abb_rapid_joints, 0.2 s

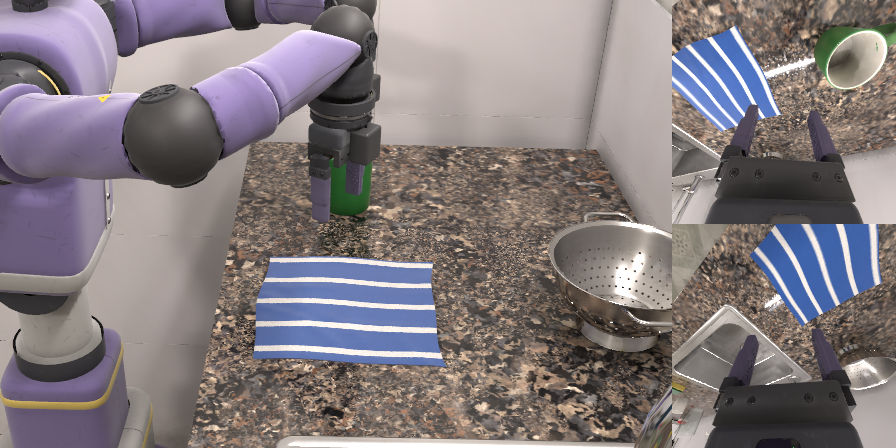R joints 109 37 -91 93 -77 97 -94, 380 -118 212, -1 0 -100, 49 87 0, 62. L joints 93 39 -79 92 90 -101 23, 392 139 170, 0 0 -100, 49 87 0, 57. Torso joints 430. Camera 371 -963 671, 1 86 -50, 100 0 2
T_ROB_R: MoveAbsJ [108.9,37.0,-91.5,92.6,-77.0,97.5,-94.2], vmax, fine, tool0;
T_ROB_R: g_MoveTo 62.0;
T_ROB_L: MoveAbsJ [93.1,39.5,-78.8,92.2,90.4,-101.3,23.3], vmax, fine, tool0;
T_ROB_L: g_MoveTo 57.0;
Set_torso [430.2];

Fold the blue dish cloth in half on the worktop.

T_ROB_R: MoveAbsJ [106.3,37.7,-93.1,93.8,-79.4,94.1,-86.1], vmax, fine, tool0;
T_ROB_R: g_MoveTo 57.0;
T_ROB_L: MoveAbsJ [90.8,37.2,-79.7,91.8,88.4,-99.0,16.7], vmax, fine, tool0;
T_ROB_L: g_MoveTo 56.5;
